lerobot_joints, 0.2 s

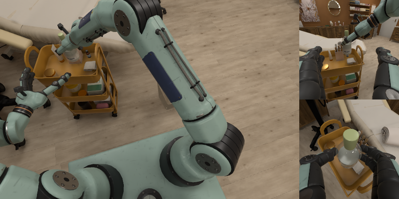R joints -31 63 -6 77 137 -2 -61, 791 212 866, 60 47 -65, 61 -79 0, 62, tips 0 -44 176, 15 40 178, -15 41 178. L joints 35 32 -2 140 -36 -86 107, 578 294 909, 90 -41 -12, -41 -91 5, 152, tips 0 92 177, 15 -91 178, -15 -91 178. Torso joints 430. Camera 31 -18 1497, 44 -14 -89, -30 -96 0
{"right_j1.pos": -31.1, "right_j2.pos": 63.1, "right_j3.pos": -6.3, "right_j4.pos": 76.7, "right_j5.pos": 137.2, "right_j6.pos": -1.6, "right_j7.pos": -61.2, "right_grip.pos": 41, "right_thumb_x.pos": 0.0, "right_thumb_y.pos": -44.1, "right_thumb_z.pos": 176.2, "right_index_x.pos": 15.2, "right_index_y.pos": 39.5, "right_index_z.pos": 177.8, "right_middle_x.pos": -15.2, "right_middle_y.pos": 41.2, "right_middle_z.pos": 177.9, "left_j1.pos": 35.4, "left_j2.pos": 32.2, "left_j3.pos": -2.3, "left_j4.pos": 139.7, "left_j5.pos": -35.5, "left_j6.pos": -85.7, "left_j7.pos": 106.7, "left_grip.pos": 100, "left_thumb_x.pos": 0.0, "left_thumb_y.pos": 92.1, "left_thumb_z.pos": 176.6, "left_index_x.pos": 15.2, "left_index_y.pos": -90.6, "left_index_z.pos": 178.0, "left_middle_x.pos": -15.2, "left_middle_y.pos": -90.6, "left_middle_z.pos": 178.0, "t1.pos": 430.0}

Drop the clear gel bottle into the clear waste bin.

{"right_j1.pos": -25.9, "right_j2.pos": 57.5, "right_j3.pos": -0.5, "right_j4.pos": 79.1, "right_j5.pos": 137.3, "right_j6.pos": -8.5, "right_j7.pos": -60.2, "right_grip.pos": 31, "right_thumb_x.pos": 0.0, "right_thumb_y.pos": -17.3, "right_thumb_z.pos": 169.3, "right_index_x.pos": 15.2, "right_index_y.pos": 18.9, "right_index_z.pos": 172.9, "right_middle_x.pos": -15.2, "right_middle_y.pos": 18.5, "right_middle_z.pos": 172.9, "left_j1.pos": 35.5, "left_j2.pos": 32.2, "left_j3.pos": -2.3, "left_j4.pos": 139.8, "left_j5.pos": -35.5, "left_j6.pos": -85.8, "left_j7.pos": 106.7, "left_grip.pos": 100, "left_thumb_x.pos": 0.0, "left_thumb_y.pos": 92.1, "left_thumb_z.pos": 176.5, "left_index_x.pos": 15.2, "left_index_y.pos": -90.7, "left_index_z.pos": 178.0, "left_middle_x.pos": -15.2, "left_middle_y.pos": -90.7, "left_middle_z.pos": 178.0, "t1.pos": 430.1}
